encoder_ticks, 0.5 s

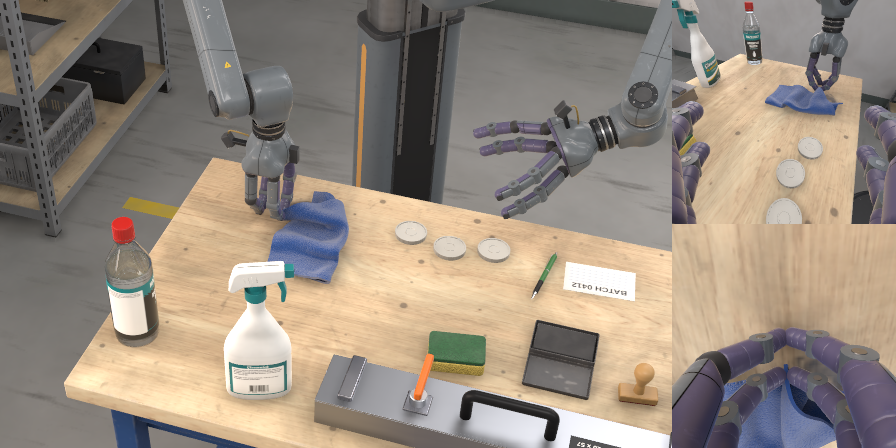R joints 43 123 -90 121 -87 43 42, 252 -531 930, 0 0 -100, -69 72 0, 0, tips 22 -4 176, 22 9 177, -22 11 177, -22 -7 177. L joints 109 8 -134 81 -150 -51 -28, 521 -219 1098, -35 -87 -36, -93 37 0, 151, tips 22 88 176, 22 -88 176, -22 -88 176, -22 88 176. Torso joints 770. Camera 1713 -1195 2252, -67 37 -65, 47 88 2
2541,3450,1027,3420,1055,2543,2530,0,22,-4,176,22,9,177,-22,11,177,-22,-7,177,3293,2137,522,2972,346,1473,1734,151,22,88,176,22,-88,176,-22,-88,176,-22,88,176,770

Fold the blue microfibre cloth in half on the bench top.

2541,3449,1027,3420,1055,2543,2531,0,22,22,161,22,-27,155,-22,-26,155,-22,31,154,3293,2137,522,2972,346,1473,1734,151,22,88,176,22,-87,176,-22,-88,176,-22,87,176,770
